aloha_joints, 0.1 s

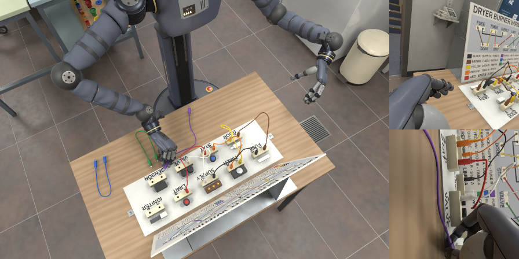R joints 66 70 -120 112 -33 -50 74, 492 -365 14, 53 -47 -71, 78 60 18, 0, tips 14 36 124, 16 59 126, 6 44 68, -9 40 59, -21 40 53. L joints 17 31 3 88 88 -74 0, 538 236 140, -16 -79 -59, -96 25 -9, 96, tips 15 12 123, 21 -106 124, 4 -106 125, -13 -107 122, -28 -104 102. Torso joints 764. Camera 941 -442 1131, -42 20 -89, 51 86 -4
[0.295, 0.549, 0.044, 1.541, 1.532, -1.293, -0.006, 1.00, 0.015, 0.012, 0.123, 0.021, -0.106, 0.124, 0.004, -0.106, 0.125, -0.013, -0.107, 0.122, -0.028, -0.104, 0.102, 1.156, 1.215, -2.096, 1.957, -0.572, -0.873, 1.295, 0.00, 0.014, 0.036, 0.124, 0.016, 0.059, 0.126, 0.006, 0.044, 0.068, -0.009, 0.040, 0.059, -0.021, 0.040, 0.053, 0.764]

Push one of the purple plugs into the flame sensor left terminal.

[0.295, 0.549, 0.043, 1.541, 1.531, -1.293, -0.005, 1.00, 0.015, 0.012, 0.123, 0.021, -0.106, 0.124, 0.004, -0.106, 0.125, -0.013, -0.107, 0.122, -0.028, -0.104, 0.102, 1.162, 1.226, -2.094, 1.960, -0.561, -0.859, 1.294, 0.00, 0.016, 0.044, 0.122, 0.018, 0.052, 0.123, 0.006, 0.044, 0.066, -0.009, 0.041, 0.058, -0.021, 0.041, 0.052, 0.764]
